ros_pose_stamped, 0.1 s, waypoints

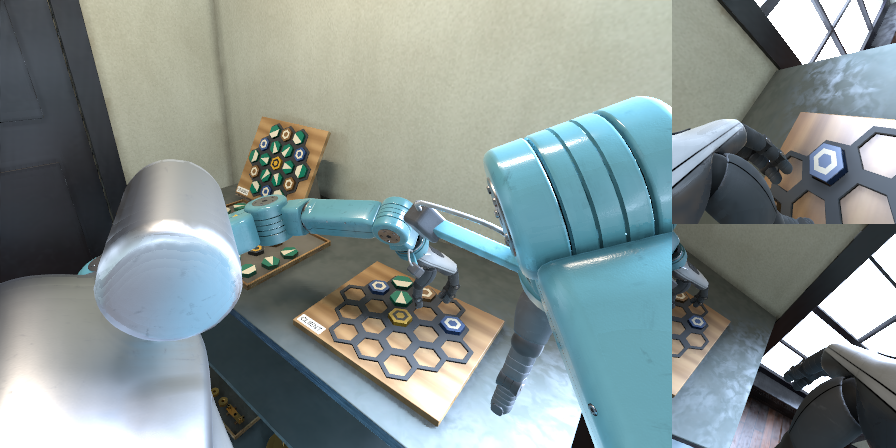R 482 -298 296, 0 0 -100, 100 0 0, 96, tips 15 -12 123, 21 106 124, 4 106 125. L 712 -7 68, 1 0 -100, -97 23 -1, 48, tips 15 -15 124, 21 -78 125, 4 -78 125. Base. Camera 199 -374 550, 51 73 -46, 83 -56 3
right_pose: {position: {x: 0.4816, y: -0.2975, z: 0.2956}, orientation: {x: -0.707, y: -0.707, z: 0.000, w: 0.000}}
right_gripper: {position: 0.0960}
right_thumb: {thumb_x: 0.0151, thumb_y: -0.0119, thumb_z: 0.1231}
right_index: {index_x: 0.0212, index_y: 0.1056, index_z: 0.1243}
right_middle: {middle_x: 0.0041, middle_y: 0.1062, middle_z: 0.1253}
left_pose: {position: {x: 0.7115, y: -0.0069, z: 0.0684}, orientation: {x: -0.619, y: 0.786, z: -0.002, w: 0.003}}
left_gripper: {position: 0.0482}
left_thumb: {thumb_x: 0.0148, thumb_y: -0.0152, thumb_z: 0.1239}
left_index: {index_x: 0.0214, index_y: -0.0784, index_z: 0.1251}
left_middle: {middle_x: 0.0039, middle_y: -0.0784, middle_z: 0.1249}
base: {forward: 0.0000, left: 0.0000, turn_left: 0.000}

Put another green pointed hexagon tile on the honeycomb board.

right_pose: {position: {x: 0.4816, y: -0.2973, z: 0.2956}, orientation: {x: -0.707, y: -0.707, z: 0.000, w: 0.000}}
left_pose: {position: {x: 0.6957, y: 0.0398, z: 0.0704}, orientation: {x: -0.607, y: 0.795, z: -0.003, w: 0.001}}
left_gripper: {position: 0.0486}
left_thumb: {thumb_x: 0.0148, thumb_y: -0.0155, thumb_z: 0.1239}
left_index: {index_x: 0.0213, index_y: -0.0778, index_z: 0.1251}
left_middle: {middle_x: 0.0039, middle_y: -0.0781, middle_z: 0.1249}
base: {forward: -0.0003, left: 0.0004, turn_left: 0.000}
